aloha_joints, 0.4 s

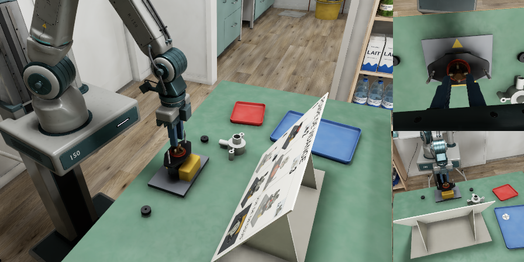R joints -27 20 -13 129 8 32 -2, 425 104 135, 0 0 -100, -17 99 0, 24. Torso joints 540. Camera 891 -442 674, -48 66 -59, 83 56 -4
[-0.475, 0.348, -0.227, 2.245, 0.146, 0.560, -0.029, 0.22, 0.540]

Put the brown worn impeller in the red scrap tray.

[-0.464, 0.388, -0.214, 2.252, 0.166, 0.514, -0.037, 0.22, 0.540]
